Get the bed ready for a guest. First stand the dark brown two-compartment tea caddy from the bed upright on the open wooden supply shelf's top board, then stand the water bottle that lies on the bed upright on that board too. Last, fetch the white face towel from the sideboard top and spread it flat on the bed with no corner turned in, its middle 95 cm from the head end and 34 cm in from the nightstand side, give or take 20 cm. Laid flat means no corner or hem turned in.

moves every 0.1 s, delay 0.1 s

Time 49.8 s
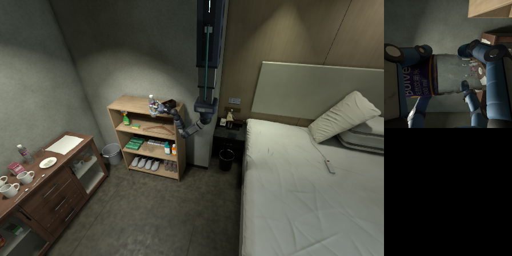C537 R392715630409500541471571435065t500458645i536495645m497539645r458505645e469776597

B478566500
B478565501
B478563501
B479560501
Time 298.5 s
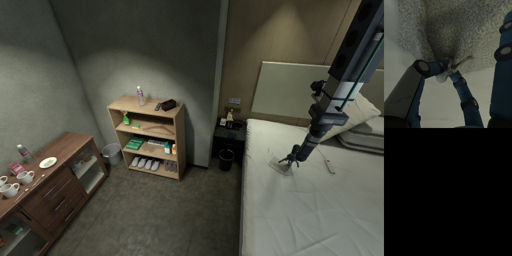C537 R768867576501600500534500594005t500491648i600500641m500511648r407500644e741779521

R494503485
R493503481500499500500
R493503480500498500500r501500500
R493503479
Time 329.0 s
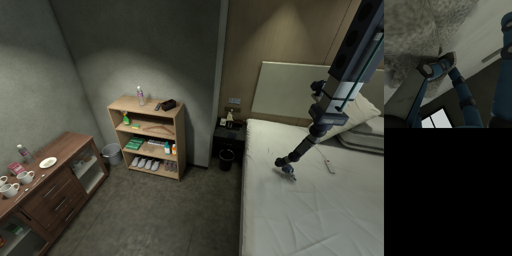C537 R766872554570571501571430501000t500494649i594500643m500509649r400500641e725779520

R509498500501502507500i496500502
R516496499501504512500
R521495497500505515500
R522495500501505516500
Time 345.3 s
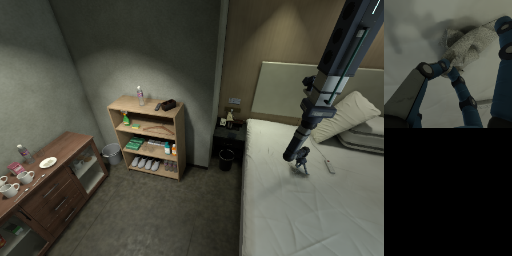C537 R778851556511599506590488541000t500493649i590500645m499508648r399500640e713778521

R485513492498489502500
R482515490497487503500
R480515489497487503500
R480515489498487503500
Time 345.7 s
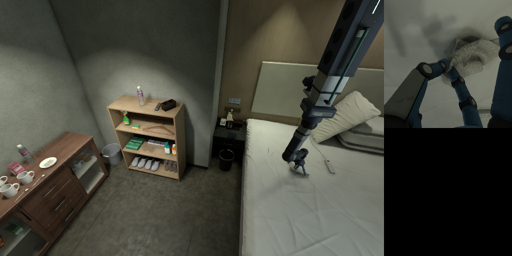C537 R771857552506600504582493556000t500493649i590500645m498508648r399500640e709777519

R480515489498487503500
R480514489498487502500
R483511491498488502500
R486508492498491502500
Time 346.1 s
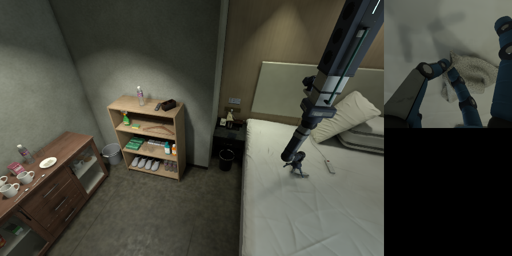C537 R762864547502600502570498572000t500493649i590500645m498508648r399500640e706776517

R493504496499495501500
hold
hold
hold
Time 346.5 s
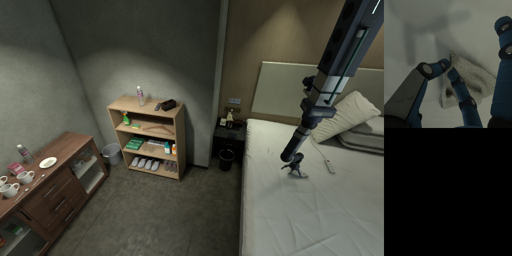C537 R759865546500600500565499576000t500493649i590500645m498508648r399500640e705775516

hold
B494507500
B485518500
B476529500
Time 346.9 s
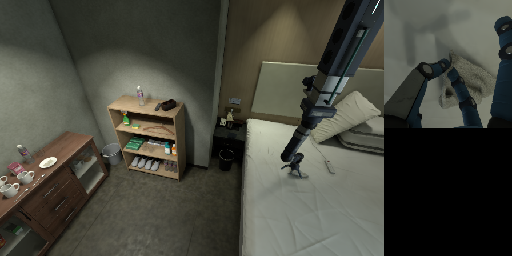C537 R758865545500600501565499576000t500493649i590500645m498508648r399500640e701775514

B469537500
B464542501
B463544501
B465542500
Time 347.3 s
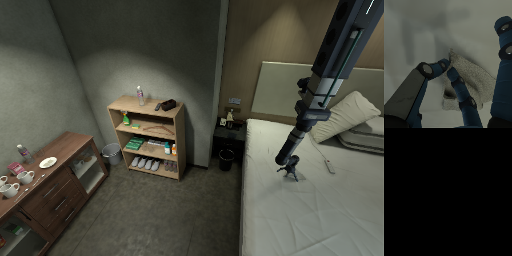C537 R738865533500600500565500576000t500493649i590500645m498508648r399500640e682775502

B469536500
B477527500
B486516500
hold
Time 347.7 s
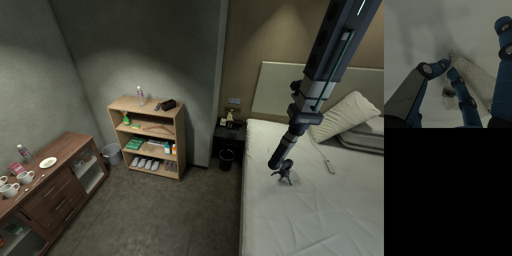C537 R721865523500600500565500576000t500493649i590500645m498508648r399500640e667775494

hold
R502500501
hold
hold
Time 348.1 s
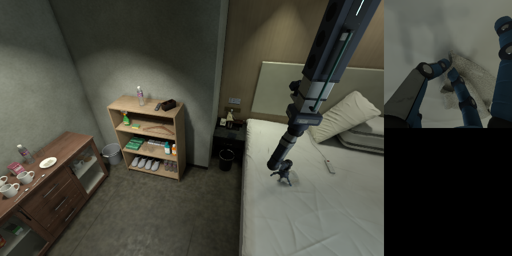C537 R722865523500600500565499576000t500493649i590500645m498508648r399500640e668775494

hold
hold
R499505499500495500500
R498510498500489500500
R497512497500485500500
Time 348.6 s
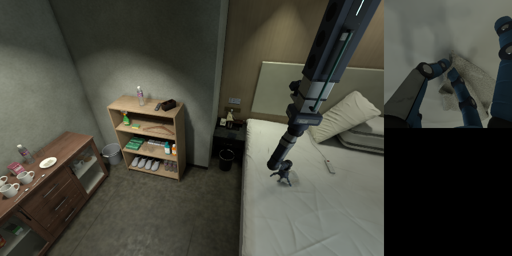C537 R721867523500600500558500581000t500493649i590500645m498508648r399500640e668775494

R497513496500484500500
R497513496500485500500
R497510497500488500500
R498505499500493500500
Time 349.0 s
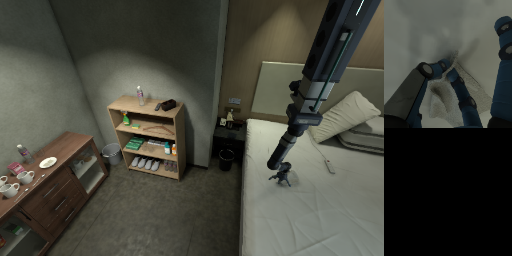C537 R720873521500600500539500592000t500493649i590500645m497508648r399500640e668776495

R499502500
hold
hold
hold
B493505500
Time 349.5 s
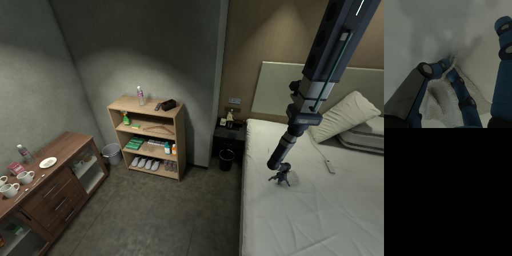C537 R719873521500600500537500593000t500493649i590500645m497508648r399500640e668776495

B482513500
B470522500
B460529500
B455532501
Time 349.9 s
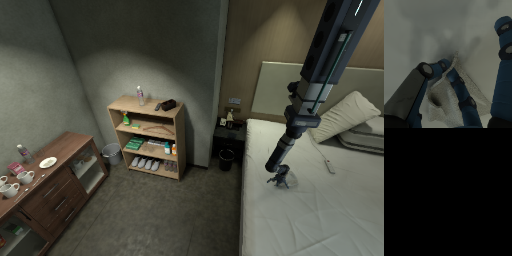C537 R709873511500600500537500593000t500493649i590500645m497508648r399500640e658776485

B455532501
B460529500
B468524500
B479516500
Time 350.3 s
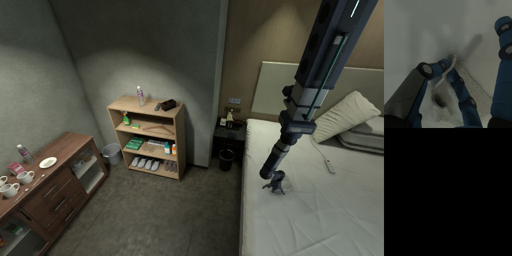C537 R693873495500600500537500593000t500493649i590500645m497508648r399500640e642776469

B491506500
hold
hold
hold
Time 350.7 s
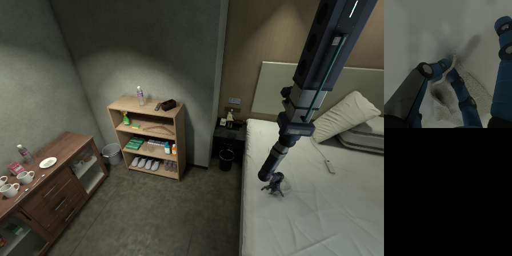C537 R692873493500600501537500593000t500493649i590500645m497508648r399500640e641776467

hold
hold
R495500507500501500500
R489500515500503500500
R483500520500504500500
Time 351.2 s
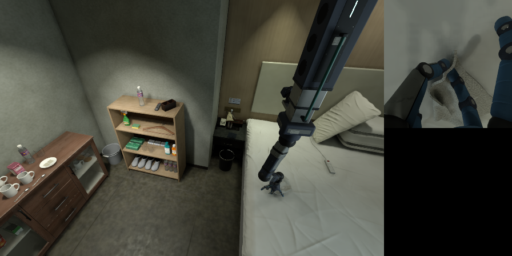C537 R690873496500600500538500592000t500493649i590500645m497508648r399500640e642776464

R479500522500504500500
R475500521500505500500
R473500520501505501500
R474500520501505501500
